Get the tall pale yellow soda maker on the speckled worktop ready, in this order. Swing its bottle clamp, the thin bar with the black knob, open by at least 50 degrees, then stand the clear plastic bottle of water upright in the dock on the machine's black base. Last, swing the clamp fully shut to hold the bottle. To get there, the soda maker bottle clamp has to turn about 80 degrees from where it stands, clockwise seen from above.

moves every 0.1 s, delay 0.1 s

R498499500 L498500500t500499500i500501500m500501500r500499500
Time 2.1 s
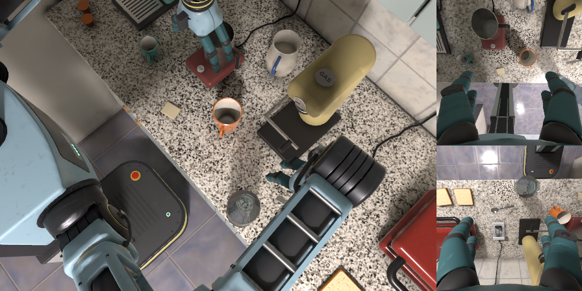C574 R541661270500600500433500575112t519434631i519566631m481566631r481434631e485608217 L494665353500600500567500426112t519566631i519434631m481434631r481566631e423630376

L500502497499500498500t500497501i500505502m500505502r500495502
L504505493498500496500t500491503i500514504m500514504r500486504
L510512485497500492500t500495500i500505500m500505500r500495500
L516519476495499487500t500496499i500503499m500503499r500497499
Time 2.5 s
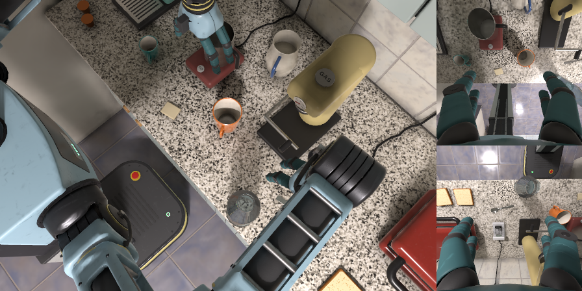C574 R541661270500600500433500575112t519434631i519566631m481566631r481434631e485608217 L495666352503600499567497426104t519561633i519441633m481441633r481559633e423630377

L521526468493499483500t500493498i500505497m500505497r500495497
L525529464491499481500t500495501i500509501m500509501r500491501
L526531462491499480500t500497500i500502499m500502499r500498499
L527532462491499479500t500495499i500504499m500504499r500496499
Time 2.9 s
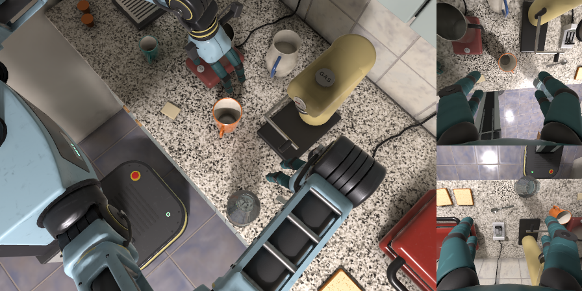C574 R541661270500600500433500575112t519434631i519566631m481566631r481434631e485608217 L505677339524596490565476428090t519554632i519448632m481448632r481552632e424637379

L527532461491499478500t500491499i500508499m500508499r500492499
L527531461490500478500t500490499i500510499m500510499r500490499
L526532461490500479500t500488500i500511500m500511500r500489500
L526532461491500479500t500488500i500512500m500512500r500488500
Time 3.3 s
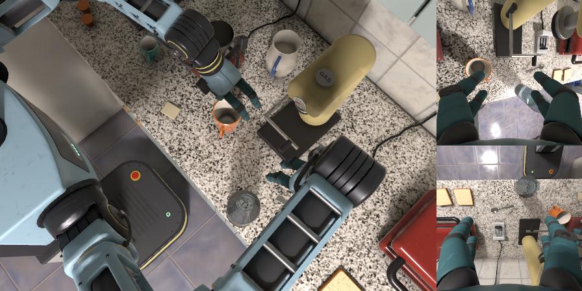C574 R541661270500600500433500575112t519434631i519566631m481566631r481434631e485608217 L515687327545588481558456432075t519546631i519454631m481454631r481546631e426643380

L526532463491499479500t500488500i500512500m500512500r500488500
L525530463491499479500t500488500i500512500m500512500r500488500
L521525469492499482500t500498500i500505500m500505500r500495500
L515519475494500487500t500490498i500514497m500514497r500486497
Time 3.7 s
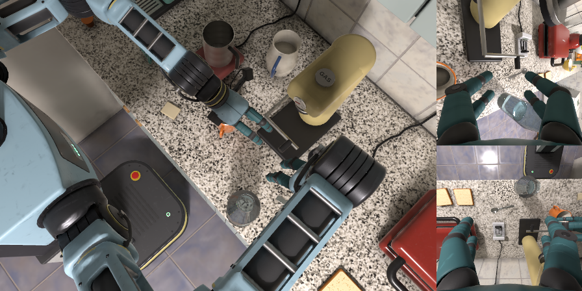C574 R541661270500600500433500575112t519434631i519566631m481566631r481434631e485608217 L525698314564572473546436438048t519531631i519467631m481467631r481533631e429652377

L508512485496500491500t500496500i500505500m500505500r500495500
Lt500490498i500514497m500514497r500486497
L500501498t500482495i500526491m500526491r500474491
Lt500502501i500498501m500498501r500502501
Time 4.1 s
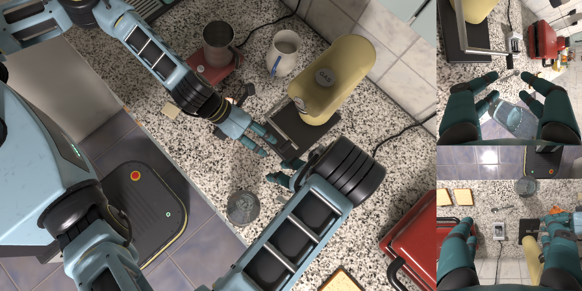C574 R541661270500600500433500575112t519434631i519566631m481566631r481434631e485608217 L528702308571564470540430441030t519524630i519477630m481477630r481523630e431657374

hold
hold
hold
Lt500501500
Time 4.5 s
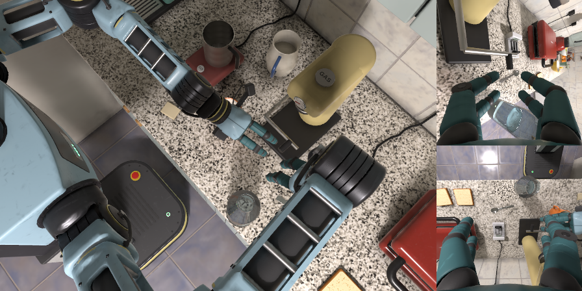C574 R541661270500600500433500575112t519434631i519566631m481566631r481434631e485608217 L528702308571564470539429441035t519527631i519475631m481475631r481525631e431658374

L497499501
hold
L497499500
hold
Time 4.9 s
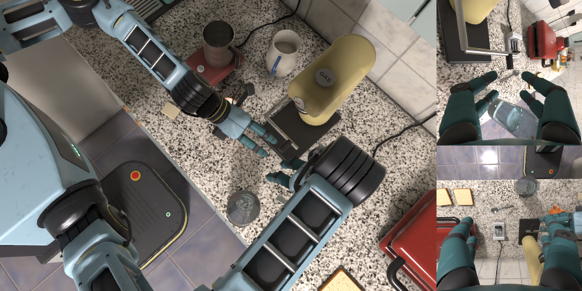C574 R541661270500600500433500575112t519434631i519566631m481566631r481434631e485608217 L528702308571564470539429441037t519527631i519473631m481473631r481527631e431658374

hold
L498499500
L499500500
L501502499
L505505497
L511510495
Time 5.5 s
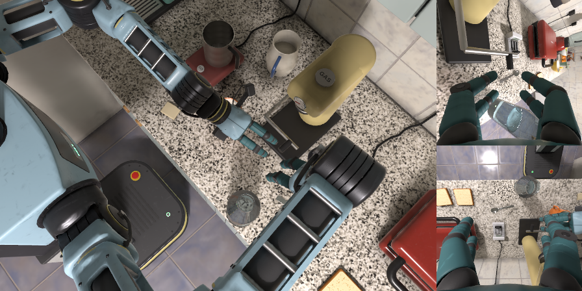C574 R541661270500600500433500575112t519434631i519566631m481566631r481434631e485608217 L529702308571564470539429441037t519527631i519473631m481473631r481527631e431658374

L516515493
L519518492
L519518491t500493500i500507500m500507500r500493500
L515514493t500488500i500512500m500512500r500488500
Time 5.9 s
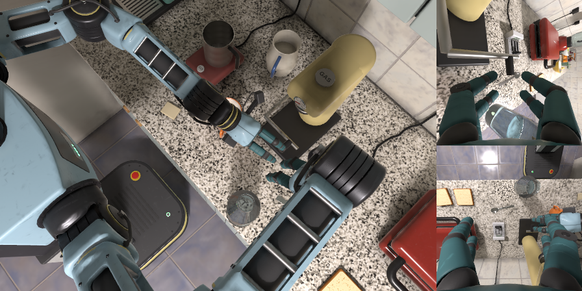C574 R541661270500600500433500575112t519434631i519566631m481566631r481434631e485608217 L536708305570564470539429441036t519526631i519474631m481474631r481526631e434662365

L510509495t500495500i500504500m500504500r500496500
L504504498t500492497i500514496m500514496r500487496
Lt500496500i500504500m500504500r500496500
Lt500489496i500516494m500516494r500484494
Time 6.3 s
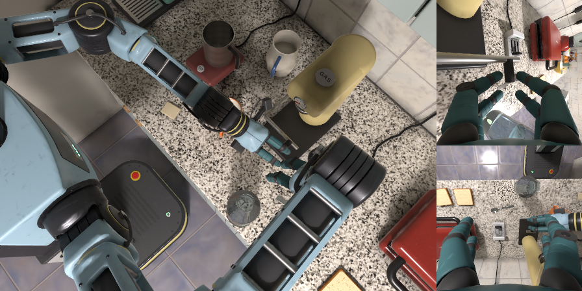C574 R541661270500600500433500575112t519434631i519566631m481566631r481434631e485608217 L539711304571564470539429441016t519517630i519484630m481484630r481516630e436664361

Lt500482492i500525487m500525487r500475487
Lt500478488i500532480m500530481r500469481
Lt500485493i500524487m500516491r500484491
L496499501501500500500t500487495i500520490m500512494r500488494
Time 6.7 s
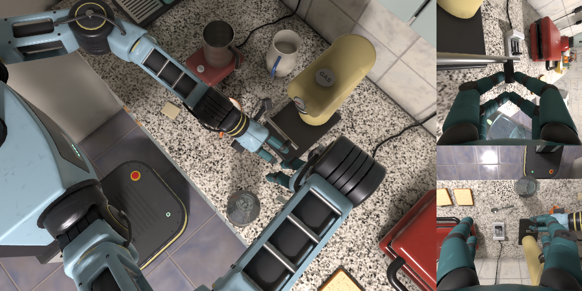C574 R541661270500600500433500575112t519434631i519566631m481566631r481434631e485608217 L539711304571564470539429441009t519513629i519487629m481495626r481505626e436664361

L493499502503501500500t500490497i500517493m500508497r500492497
L487500504506502500500t500491498i500514495m500506498r500494498
L481500506510504500500t500492498i500512496m500504499r500496499
L475501509514506500500t500493498i500511496m500503499r500497499
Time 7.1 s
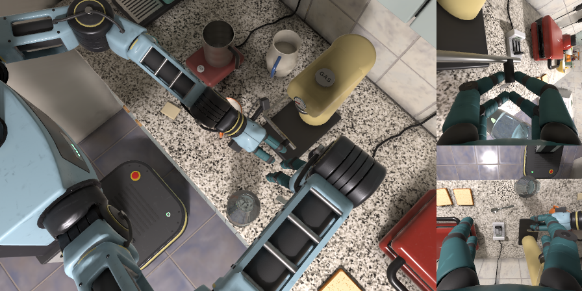C574 R541661270500600500433500575112t519434631i519566631m481566631r481434631e485608217 L536711305570565472538432438011t519514630i519487630m481494627r481506627e435663363

L471501512517508500500t500494498i500510496m500502499r500498499
L470501515519509500500r500498499
Re501500501 L471501518520510500500t500495498i500510496m500501499r500499499e492479516
L473501519520511500500i500509496e492479515
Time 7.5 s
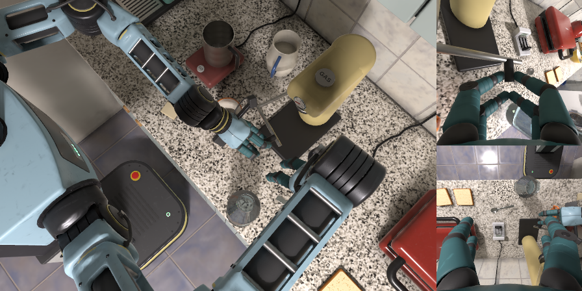C574 R541661270499600500433500575112t519434631i519566631m481566631r481434631e485608217 L527712309569570480531446422011t519514630i519486631m481493628r481507628e433658369

L475501520520512501500r500499500e492479513
L477500521519513502500t500496499m500501500e492479511
L479500522519513502500
L480499522519514502500
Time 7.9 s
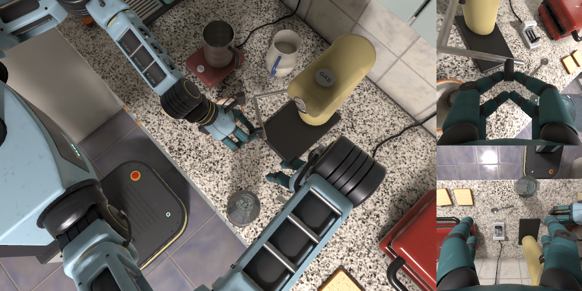C574 R541661270499600500433499575112t519434631i519566631m481566631r481434631e485608217 L519712317566574487519466408011t519513630i519486631m481493628r481507628e430651375

L482499523519514502500
L483499524518514503500
L484498525518514503500r500499499
L485498526517514504500
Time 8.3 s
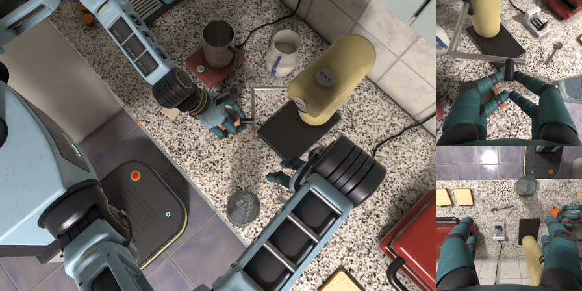C574 R541661270499600500433500575112t519434631i519566631m481566631r481434631e485608217 L513713326562578493500491400011t519513630i519486631m481493628r481507628e426643379

L486498527517515504500
L487498528517515505500
L489498530517515505500
L490497532516515505500
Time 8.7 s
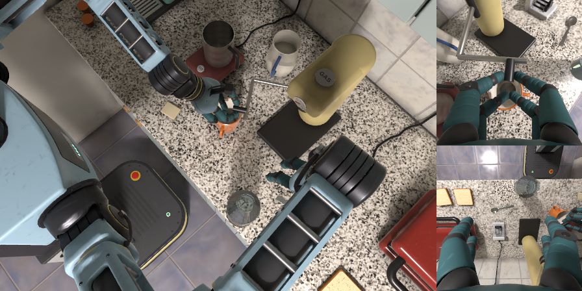C574 R541661270499600500433500575112t519434631i519566631m481566631r481434631e485608217 L509712335558581498484509402011t519514630i519486631m481493628r481507628e423639382

L492497534516515506500
L494497534515514506500
L497497532513513506500
L499497526510511505500
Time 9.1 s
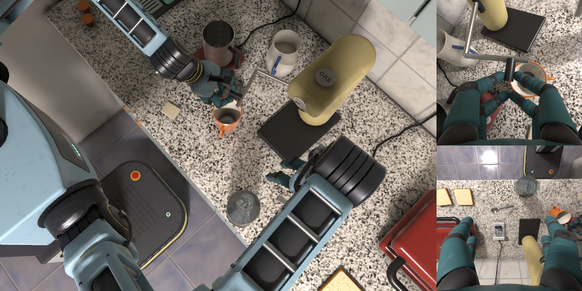C574 R541661270500600500433500575112t519434631i519566631m481566631r481434631e485608217 L507712347553585504466525410011t519514630i519486631m481493628r481507628e419635384

L499497519507508504500
L499498510504504502500
hold
L498499501501500500500
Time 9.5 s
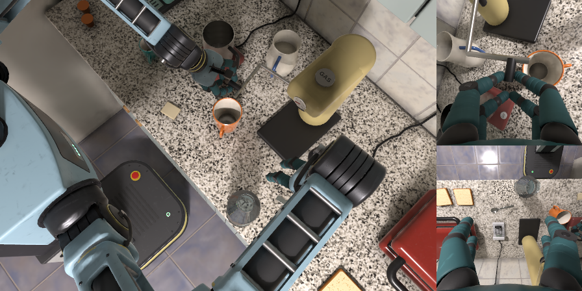C574 R541661270500600500433500575112t519434631i519566631m481566631r481434631e485608217 L507711353549587506456530415012t519514630i519486631m481493628r481507628e418635385

hold
hold
R497503499501504503500
R495508497503509506500
R492517494505516513500
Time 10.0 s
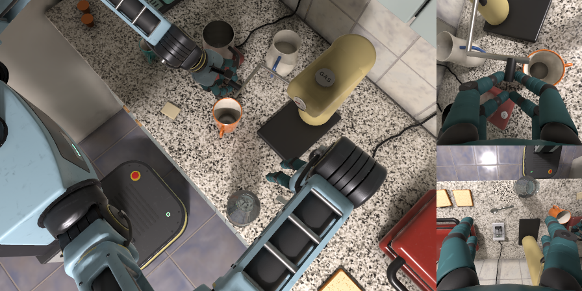C574 R541661270498600501435498576112t519434631i519566631m481566631r481434631e485608217 L507711353549587506456531416012t519514630i519486631m481493628r481507628e418635385

R489524491508523518500
R488529488509528522500
R487532487510531524500
R486533487510531525500
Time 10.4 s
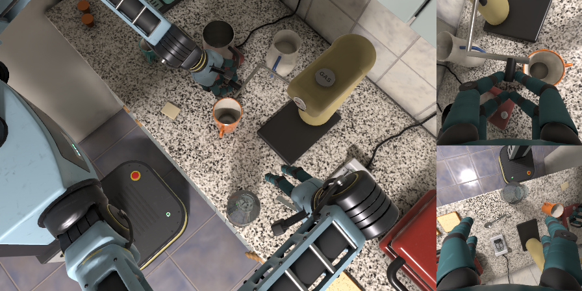C574 R538670267478597514462478590112t519434631i519566631m481566631r481434631e488613214 L507711353549587506456531415012t519514630i519486631m481493628r481507628e418635385

R486533488510531525500
R485533488510531525500
R485533487509532525500
R485534487509532525500
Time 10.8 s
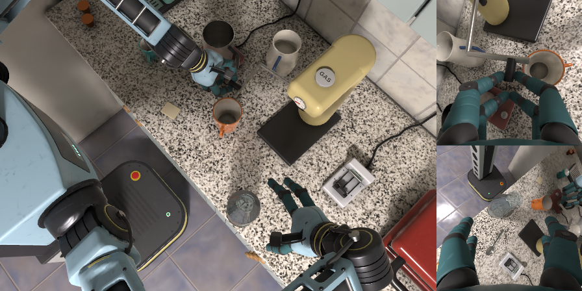C574 R533682263460583539507461592112t519434631i519566631m481566631r481434631e488621207 L507711353549587506456531415012t519514630i519486631m481493628r481507628e418635385

R484534487510532525500
R484534487510531525500
R484534487510531525500
R484534487510531525500
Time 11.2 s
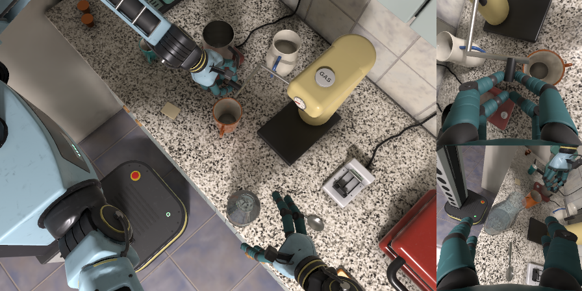C574 R528694259458563565554460574112t519434631i519566631m481566631r481434631e485625202 L507711353549587506456531415012t519514630i519486631m481493628r481507628e418635385

R484534487509532524500
R484534487509532524500
R483534488509531525500
R483533488509530524500
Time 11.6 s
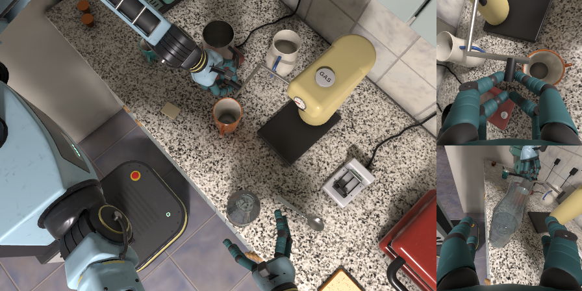C574 R523705256472542586587474541112t519434631i519566631m481566631r481434631e484628199 L507711353549587506456531415012t519514630i519486631m481493628r481507628e418635385

R484531489509528522500
R487524491507523517500
R490517494505516512500
R494508497502509507500
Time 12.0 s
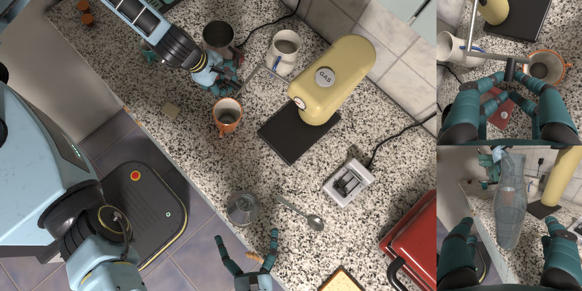C574 R519715252493527596600496509112t519434631i519566631m481566631r481434631e484633197 L507711353549587506456531415012t519514630i519486631m481493628r481507628e418635385

R496503499
hold
hold
hold
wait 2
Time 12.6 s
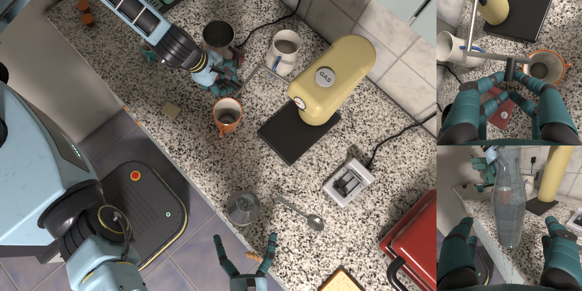C574 R518717252497526596600500504112t519434631i519566631m481566631r481434631e485634197 L507711353549587506456531415012t519514630i519486631m481493628r481507628e418635385

R497498501
hold
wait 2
R498500505
R497502512
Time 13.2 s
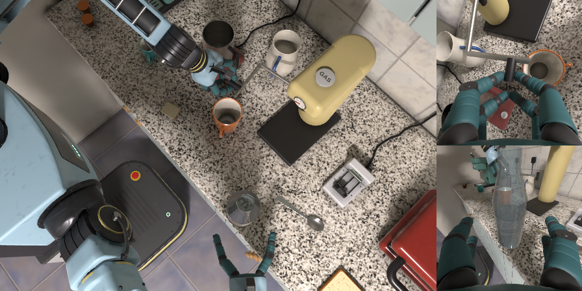C574 R518717252496526596600500504112t519434631i519566631m481566631r481434631e484634197 L507711353549587506456531415012t519514630i519486630m481493628r481507628e418635385

R497504521
R496505528
R497504532
R496503533t500506500i500494500m500494500r500506500
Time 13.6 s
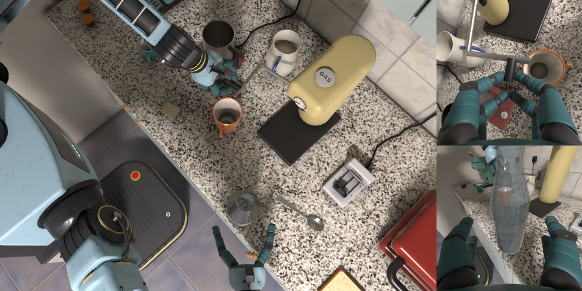C574 R517718258496526596600500504112t519434631i519566631m481566631r481434631e485635197 L507711353549587506456531415012t519514630i519486630m481493628r481507628e418635385

R496502531t500512500i500488500m500488500r500512500
R497501528t500512500
R497500522t500511500i500489500m500489500r500511500
R498500515t500511500i500489500m500489500r500511500
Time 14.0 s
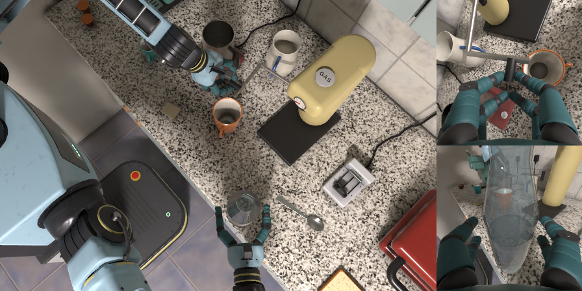C574 R517719269496526596600500504096t519444631i519557632m481557632r481443632e487638197 L507711353549587506456531415012t519514630i519486630m481493628r481507628e418635385

R498500508t500511500i500489500m500489500r500511500
Rt500511500i500489500m500489500r500511500
Rt500511500i500489500m500489500r500511500
Rt500511500i500501500m500502500r500511500
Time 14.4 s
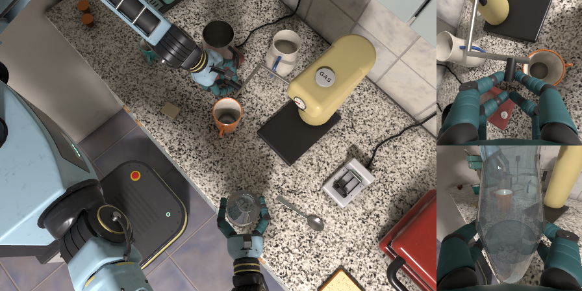C574 R517720273496526596600500504072t519457631i519545631m481546631r481455631e488639197 L507711353549587506456531415012t519514630i519486630m481493628r481507628e418635385

Rt500504500i500492500m500492500r500507500
R498498500t500515498i500473497m500473497r500524497
R500495501t500524494i500454489m500454489r500538490
R501491503t500528493i500452487m500452487r500543488
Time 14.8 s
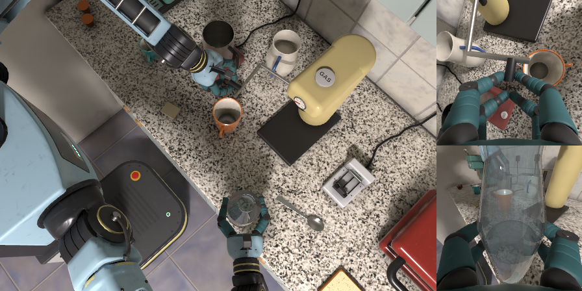C574 R517720273496526596600500504068t519461631i519545631m481545631r481459632e488639197 L507711353549587506456531415012t519514630i519486630m481493628r481507628e418635385

R504484509501501500500i500454487r500543487
R507480516501503500500i500455487 L498499500
R514481526500507500500t500526494
R520486534500510499500
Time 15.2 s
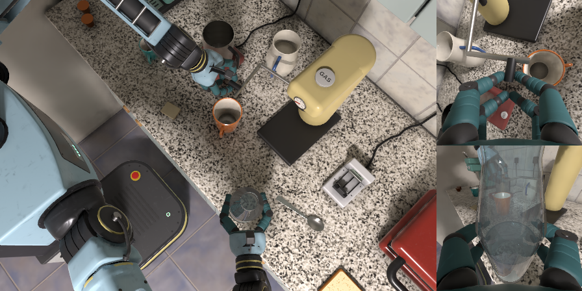C574 R519715277498526597600500502065t519462630i519543631m481544631r481459631e487637197 L507711353549587506456531415011t519514630i519486630m481493628r481507628e418635385

R525492542500513499500
R527496546500514500500
R527498547500515500500
R525498544500515500500
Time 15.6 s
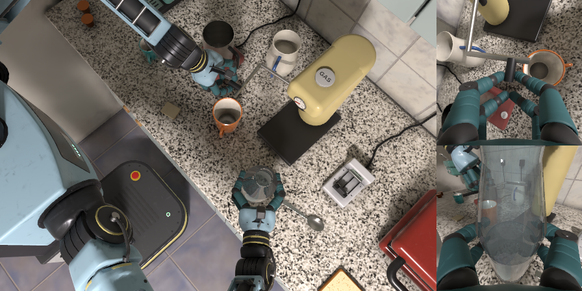C574 R528713290511526596599500489064t519462630i519542631m481544631r481459631e489642197 L507711353549587506456531415011t519514630i519486630m481493628r481507628e418635385

R519498535500512500500
R513497525500508500500
R506498514500505500500
hold
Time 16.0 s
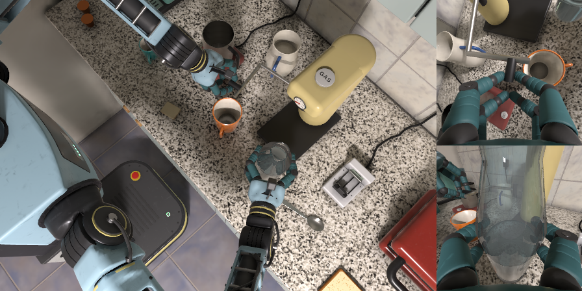C574 R537713304525526593597500474064t519462630i519542631m481544631r481459631e494651200 L508711353549587506456531415011t519514630i519486630m481493628r481507628e418635385

hold
hold
hold
R502498507499500499500
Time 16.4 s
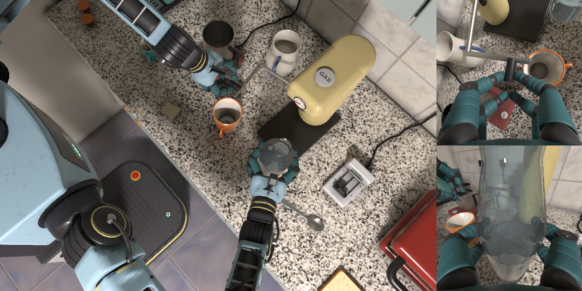C574 R538713304526526593596501472064t519462630i519542631m481544631r481459631e494652200 L507711353549587506456531415011t519514630i519486630m481493628r481507628e418635385

R507498514498500500500
R513498524496500500500 Li501509497
R517499531496500501500 Li501509497
R517499534 Li501509497
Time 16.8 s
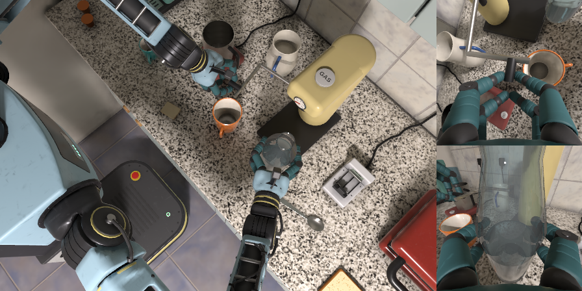C574 R540713309526528592596500473064t519462630i519542631m481544631r481459631e496654202 L507711353549587506456531415011t519514630i519486630m481493628r481507628e418635385

R517498533498501500500 Li501509496
R516497531499501500500 Li501509496
R516497529 Li501509496
R513498525 Li501509497
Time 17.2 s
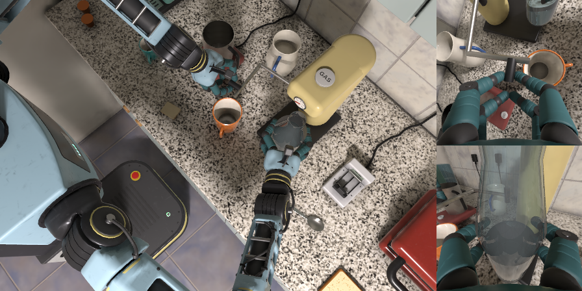C574 R548714322526530592596500473064t519462630i519542631m481544631r481459631e504664210 L508711353549587506456531415011t519514630i519486630m481493628r481507628e418635385

R510499519 Li501509497
R505501512 Li501509497
R501503507 Li501509496
R499504502 Li501509496
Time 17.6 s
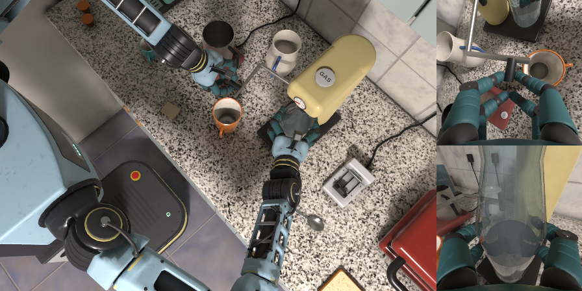C574 R552714328526530592596500473064t519462630i519542631m481544631r481459631e506666214 L507711353549587506456531415011t519514630i519486631m481493628r481507628e418635385

R498503501 Li501509496
Li501509497
Li501509497
Li501509497
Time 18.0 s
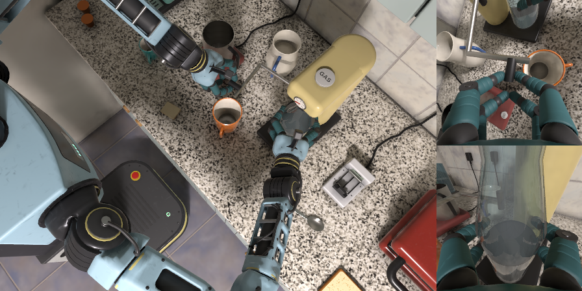C574 R553716329526530592596500472064t519462630i519542631m481544631r481459631e507668215 L507711353549587506456531415011t519514630i519486630m481493628r481507628e418635385

Li501509496
Li501509496
R498500499t500520497i500466493m500464493r500533493 Li501509496
Rt500507499i500488499m500487499r500512499 Li501509496
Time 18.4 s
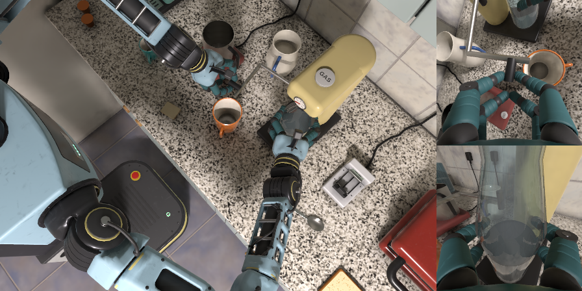C574 R553716329526531592596500472064t519462630i519542631m481544631r481459631e507668215 L507711353549587506456531415011t519514630i519486631m481493628r481507628e418635385

R498499499t500499500i500501500m500501500r500499500 Li501509497
R497498499t500497500i500503500m500503500r500497500 Li501509497
R497497498t500496500i500505500m500505500r500495500 Li501509497
R496497492t500481500i500516500m500517500r500483500 Li501509496
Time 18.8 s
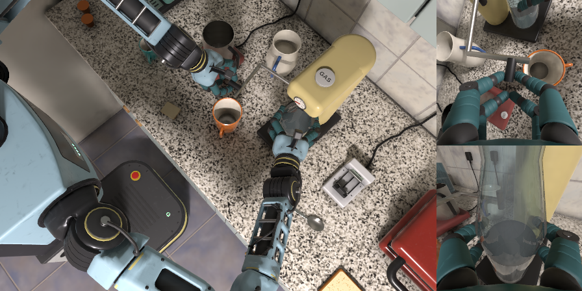C574 R553716329526531591596500472069t519459630i519545631m481546631r481457631e507668215 L507711353549587506456531415011t519514630i519486631m481493628r481507628e418635385

R494497485t500479500i500517500r500485500 Li501509496
R491497473t500486500i500509500m500509500r500490500 Li501509496
R488496462i500503499r500495499 Li501509496
R488496450500499500500i500499500m500498500 Li501509497
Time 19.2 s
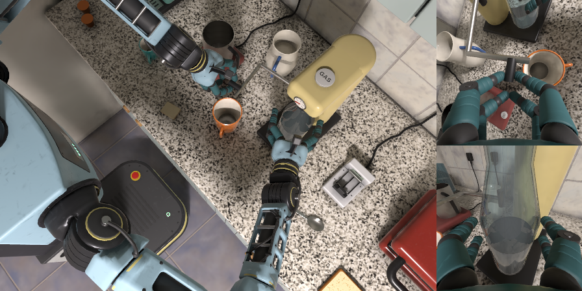C574 R551715324527531591596500472103t519440631i519560631m481561631r481443632e505665212 L507711353549587506456531415011t519514630i519486630m481493628r481507628e418635385

R489495444500498500500t500499501i500502500m500501500r500496500 Li501509497
R491495439500497500500 Li501509497
R493495436500496500500t500496500i500504500m500504499r500496500 Li501509496
R495495434500495500500 Li502509496
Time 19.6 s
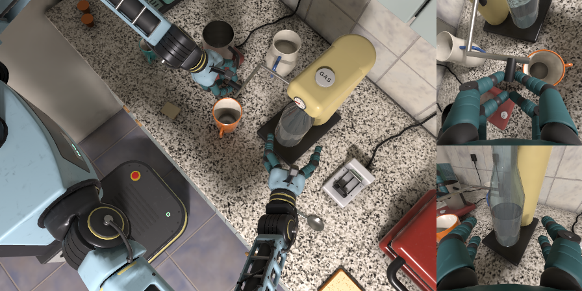C574 R548713305526531592596500473105t519439631i519560631m481560632r481439631e497655202 L507711353549587506456531415012t519514630i519486631m481493628r481507628e418635385

R496496434500495500500t500496500i500504500m500504500r500496500e478476485 Li502509496
R496496436500496500500 Li502509496
R496496440500496500500t500498500i500503500m500503500r500497500 Li502509497
R496497452t500499500 Li502509497
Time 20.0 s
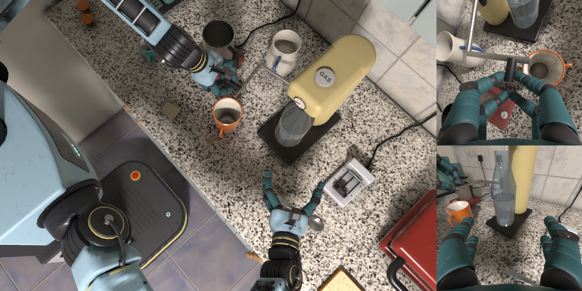C574 R547712282521530593597500478112t519435631i519565631m481564631r481435631e488645196 L507711353549587506456531415011t519514630i519486630m481493628r481507628e418635385

R497498466500497500500 Li502509497
R498498481 Li502509496
Li502509496
Li502509496
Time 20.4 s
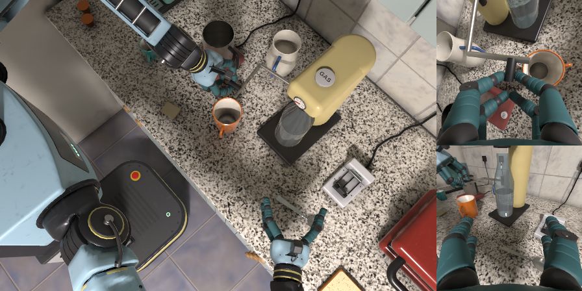C574 R546711268518530593598500481112t519434631i519566631m481566631r481434631e485641194 L507711353549587506456531415012t519514630i519486631m481493628r481507628e418635385

Li502509497
Li502509497
L498499499i502509497
L498499495498498499500i502509496
L497500490496496497500i502509496
L497501481493492496500i502509496
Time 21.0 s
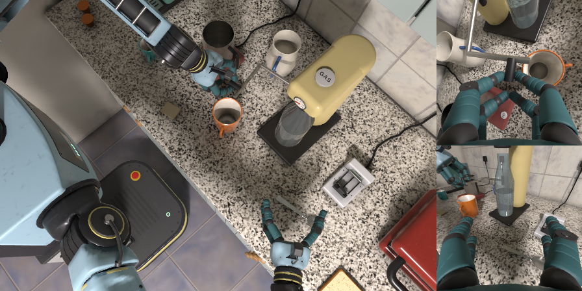C574 R546711268518530594598500481112t519434631i519566631m481566631r481434631e484641194 L507711353549587506457530415012t519514630i519486631m481493628r481507628e418634385

L498501473490489494500i502509497
L500501468487486494500i502509497e508503492
L502501466485486494500i502508497e509504491
L504501467484485494500i502508496
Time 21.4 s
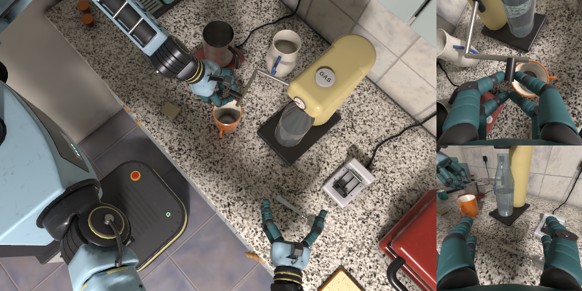C574 R546711268518530594598500481112t519434631i519566631m481566631r481434631e484641194 L508712343555584502472521406011t519514631i519487630m481493628r481507628e421635383

L506500468484485494500i502508497
L507500470484485495500i502508497
L508500472483486496500i502507498
L510500473483486496500i502506498m500499500r500501500
